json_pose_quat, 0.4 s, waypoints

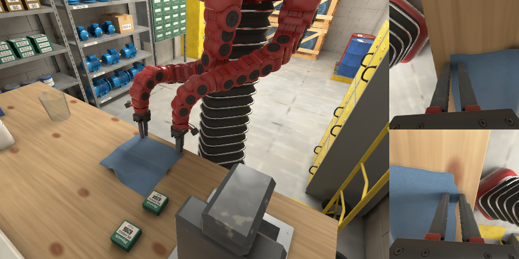R 131 -537 909, 3 -4 -100, -71 71 -5, 18. L 283 -377 908, 4 -4 -100, 70 -71 6, 13. Camera 976 -476 1583, -77 19 -62, 22 98 2
{"right": {"position": [0.131, -0.537, 0.909], "rotation": [0.008, -0.383, 0.923, -0.024], "gripper": 0.018}, "left": {"position": [0.283, -0.377, 0.908], "rotation": [0.028, 0.924, 0.382, 0.010], "gripper": 0.013}}

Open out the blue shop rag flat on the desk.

{"right": {"position": [0.136, -0.543, 0.907], "rotation": [0.008, -0.383, 0.923, -0.025], "gripper": 0.009}, "left": {"position": [0.286, -0.380, 0.905], "rotation": [0.024, 0.924, 0.382, 0.011], "gripper": 0.008}}
